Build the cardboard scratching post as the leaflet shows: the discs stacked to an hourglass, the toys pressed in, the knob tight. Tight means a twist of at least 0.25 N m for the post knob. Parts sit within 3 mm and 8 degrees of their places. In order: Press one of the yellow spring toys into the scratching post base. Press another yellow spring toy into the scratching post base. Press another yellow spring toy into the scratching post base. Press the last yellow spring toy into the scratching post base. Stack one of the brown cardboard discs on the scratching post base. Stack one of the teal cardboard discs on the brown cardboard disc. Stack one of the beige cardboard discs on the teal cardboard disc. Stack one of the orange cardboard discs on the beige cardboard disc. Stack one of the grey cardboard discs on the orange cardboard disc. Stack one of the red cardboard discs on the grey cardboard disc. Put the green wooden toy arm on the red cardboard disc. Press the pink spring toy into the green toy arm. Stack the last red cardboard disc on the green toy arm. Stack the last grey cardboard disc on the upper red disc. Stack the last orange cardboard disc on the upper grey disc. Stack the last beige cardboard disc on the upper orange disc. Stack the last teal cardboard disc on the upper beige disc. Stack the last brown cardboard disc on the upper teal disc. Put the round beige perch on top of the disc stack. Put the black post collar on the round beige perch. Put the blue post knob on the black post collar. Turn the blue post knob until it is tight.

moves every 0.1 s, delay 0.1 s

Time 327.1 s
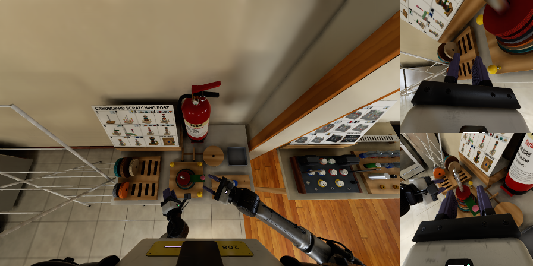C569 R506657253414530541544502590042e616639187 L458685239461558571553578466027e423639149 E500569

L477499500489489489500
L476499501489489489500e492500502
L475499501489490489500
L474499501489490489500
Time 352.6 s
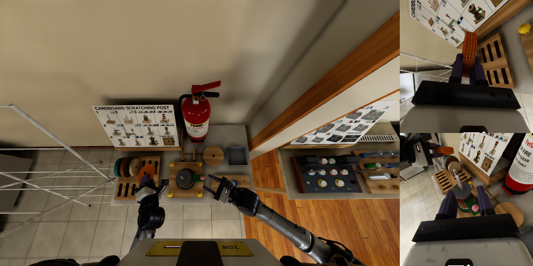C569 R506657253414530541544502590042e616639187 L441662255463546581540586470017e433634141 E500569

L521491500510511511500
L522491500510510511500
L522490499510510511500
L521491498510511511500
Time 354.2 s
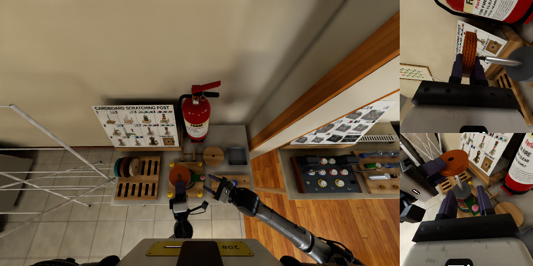C569 R506657253414530541544502590042e616639187 L478657250488503599497600497017e433638145 E500569

hold
hold
hold
L501501499
L502503499
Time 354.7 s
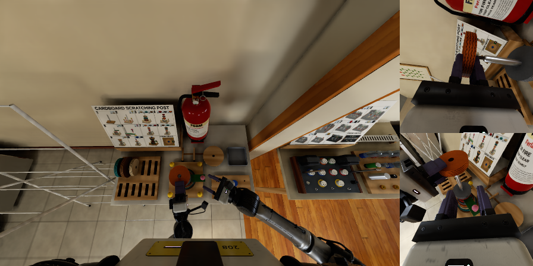C569 R506657253414530541544502590042e616639187 L479657250488503599497600497017e433638145 E500569

L502504499
L501504499
L501505499
L501505500
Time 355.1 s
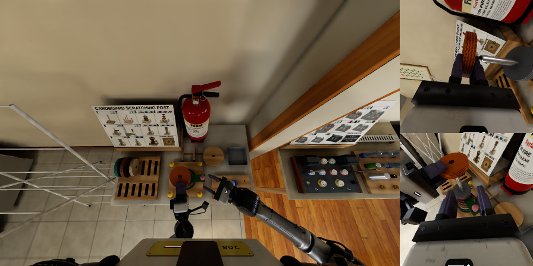C569 R506657253414530541544502590042e616639187 L479659249488503599497600497017e433638146 E500569

L500505500
L500505500
L500505500
L500505501
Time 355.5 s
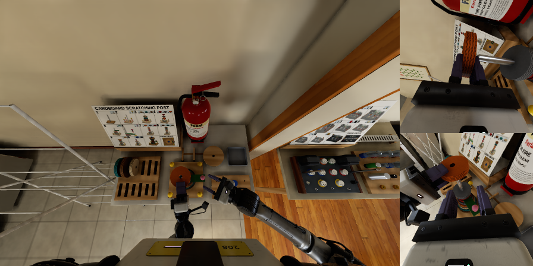C569 R506657253414530541544502590042e616639187 L479661249488503599497600497017e433639147 E500569

L500506500
L500506500
L500505500
L500505500
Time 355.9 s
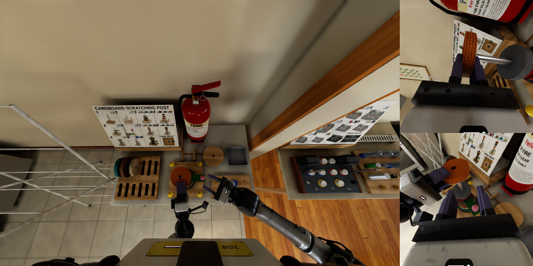C569 R506657253414530541544502590042e616639187 L479664249488503599497600497017e432640148 E500569

L500506500
L500506500
L500505500
L500505500
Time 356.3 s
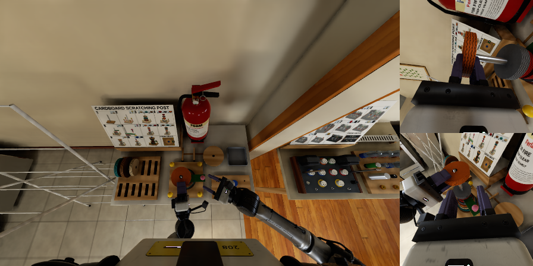C569 R506657253414530541544502590042e616639187 L479666249488503599497600497017e432641149 E500569

L500505500
L500505500
L500506500
L500506500
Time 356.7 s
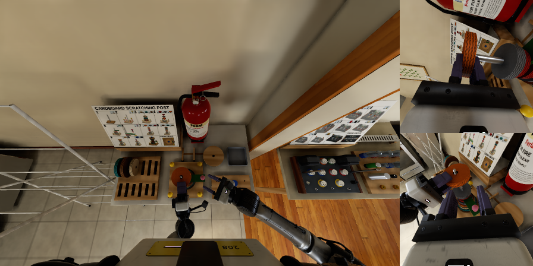C569 R506657253414530541544502590042e616639187 L479668249488503599497600497017e432641150 E500569

hold
hold
hold
L500503500
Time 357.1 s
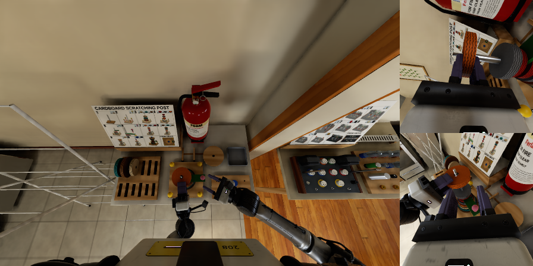C569 R506657253414530541544502590042e616639187 L479670249488503599497600497017e432642150 E500569

L500509500
L500513500
L500514500
L500513500
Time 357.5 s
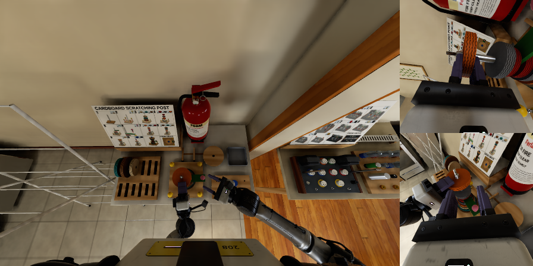C569 R506657253414530541544502590042e616639187 L479674249488503599497600497017e431643152 E500569

L500513500
L500514500
L500514501
L500511501
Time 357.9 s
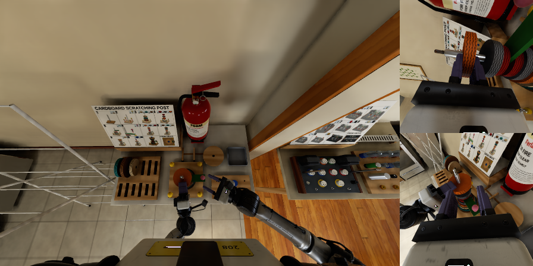C569 R506657253414530541544502590042e616639187 L479680249488503599497600497017e431645155 E500569

hold
L500501500
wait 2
L500500500500500500515
L500500500500500500506
hold
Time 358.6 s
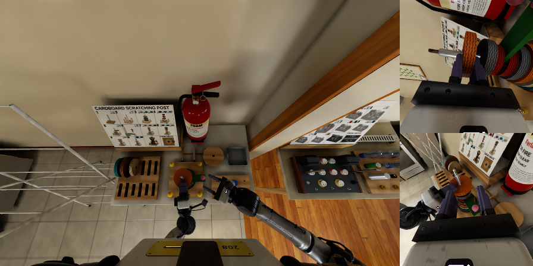C569 R506657253414530541544502590042e616639187 L479682249488503599497600497017e431645156 E500569

hold
hold
hold
L500500497
L501500490
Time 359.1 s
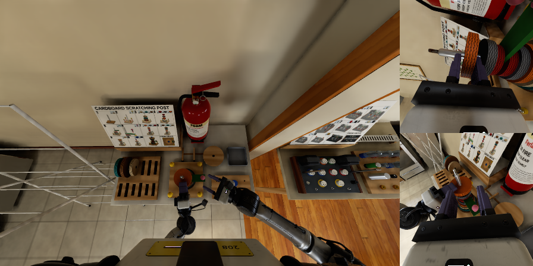C569 R506657253414530541544502590042e616639187 L479682249488503599497600497023e431645156 E500569

L502500485
L502500484
L502500485
L502500486
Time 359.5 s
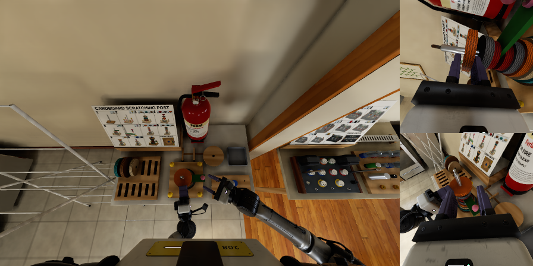C569 R506657253414530541544502590042e616639187 L480682243488503599497600497023e430643153 E500569

L501500489
L500499494
hold
hold
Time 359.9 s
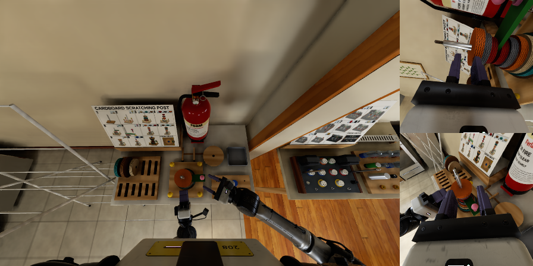C569 R506657253414530541544502590042e616639187 L480681239488503599497600497023e430642151 E500569

hold
L495497495497497496505
L489494491494493491500
L484494492492491488500
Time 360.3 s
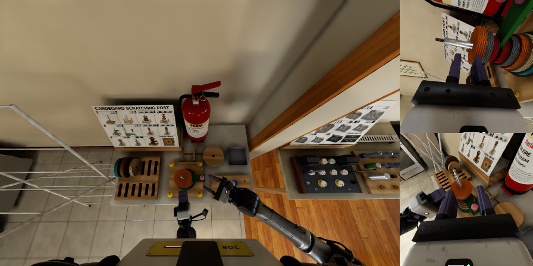C569 R506657253414530541544502590042e616639187 L478680238483508598504600492023e430640148 E500569

L482496497491491488500
L480497502491491488500
L479498503490490487500e508488485
L477499504490490487500
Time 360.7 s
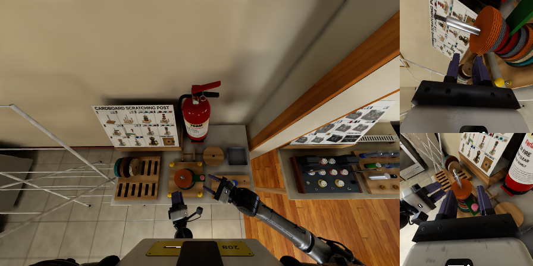C569 R506657253414530541544502590042e616639187 L470678238473525593524595481028e432635142 E500569

L476499505491490487500
L474499506491490488500
L474500507491490488500
L474500508491491487500
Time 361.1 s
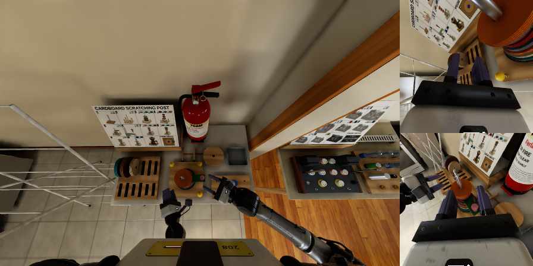C569 R506657253414530541544502590042e616639187 L458678241466546582547584473028e435631138 E500569

L474500510490491487500
L473500511490490487500
L472501511491490487500
L472501510491490487500
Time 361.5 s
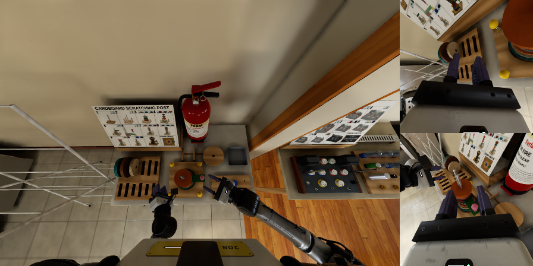C569 R506657253414530541544502590042e616639187 L447678245466561572564571470028e434633139 E500569

L471502510490490488500
L472502511490490487500
L473503511491491487500
L472504511491491487500
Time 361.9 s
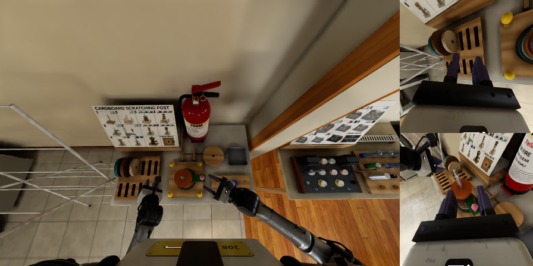C569 R506657253414530542544502590042e616639187 L435679250470576557580553472028e426637146 E500569

L471504512490490487500
L472504514490490487500
L473504514490491487500
L473505513491491487500
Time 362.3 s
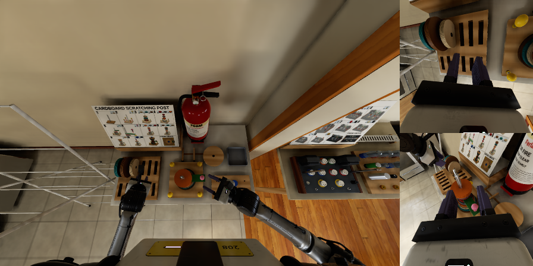C569 R506657253414530542544502590042e616639187 L422680256479588542592532478028e418643157 E500569

L473506512491490488500
L474507512490490488500
L474508513490490487500
L474509513491490487500
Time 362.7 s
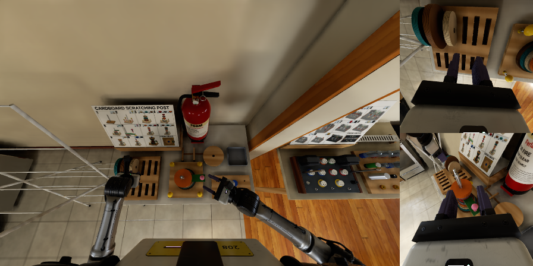C569 R506657253414530542544502590042e616639187 L411683261491596527599512489028e411646168 E500569

L475511513491491488500
L474517515494494492500
L473523518497497496500
L479532516
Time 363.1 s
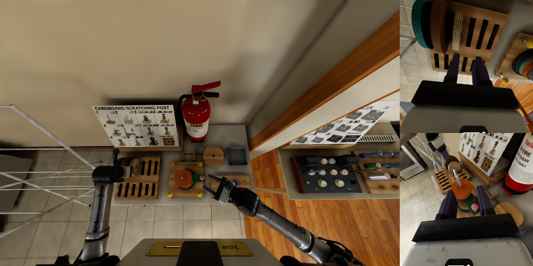C569 R506657253414530542544502590042e616639187 L399691268502598518600498498028e407649179 E500569

L487536513
L496525507
L500509502
hold
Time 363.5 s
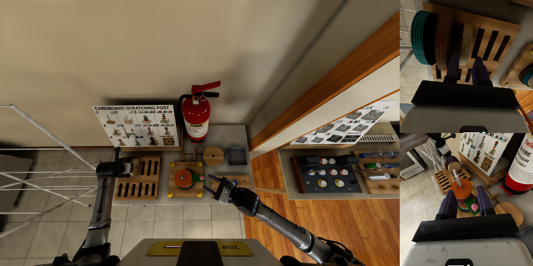C569 R506657253414530542544502590042e616639187 L396701272502598517600498498028e407650183 E500569

hold
hold
L497505499
L495510498
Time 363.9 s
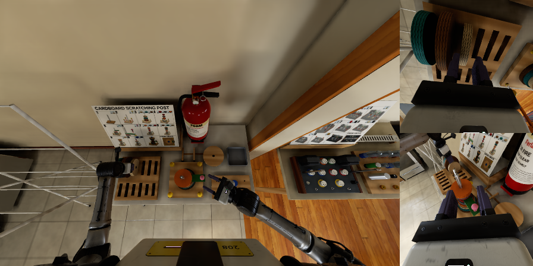C569 R506657253414530541544502590042e616639187 L395702272502598518600498498028e407650183 E500569

L496511499
L499511500
L500512502
L500513502
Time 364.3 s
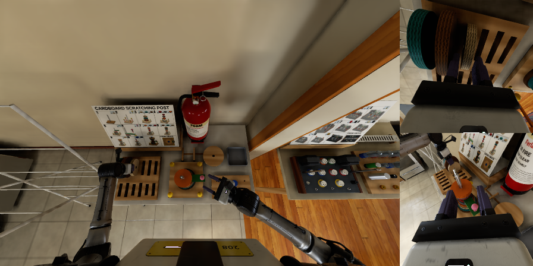C569 R506657253414530541544502590042e616639187 L394707271502598517600498498028e407650184 E500569

L500513502
L500512502
L500507501
hold
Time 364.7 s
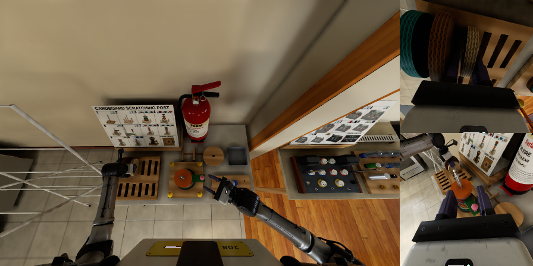C569 R506657253414530542544502590042e616639187 L394711272502598518600498498028e408651185 E500569

hold
L500500500500500499495
hold
L500500500500500500495
hold
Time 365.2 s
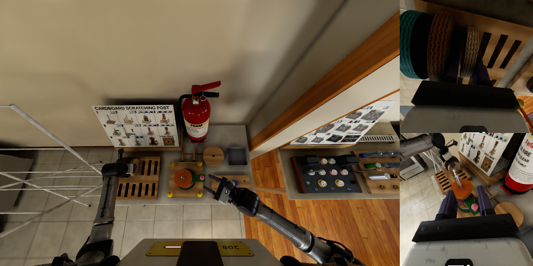C569 R506657253414530541544502590042e616639187 L394711272503598518600498498028e408651186 E500569

hold
L500500500500501500495
hold
L500500500500500500495
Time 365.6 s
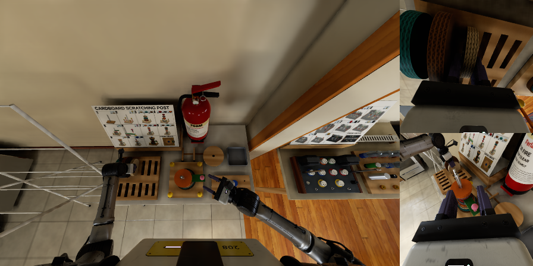C569 R506657253414530541544502590042e616639187 L394711272503598518600498497023e408651185 E500569

hold
L500500500500500500495
hold
L500500500500500500495
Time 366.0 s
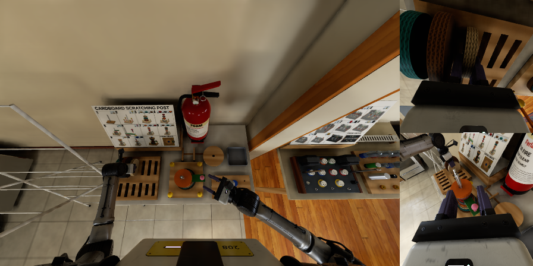C569 R506657253414530541544502590042e616639187 L394711272503598518600498498018e408651185 E500569

L500500500500500500504
hold
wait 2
L500494500
L500486500
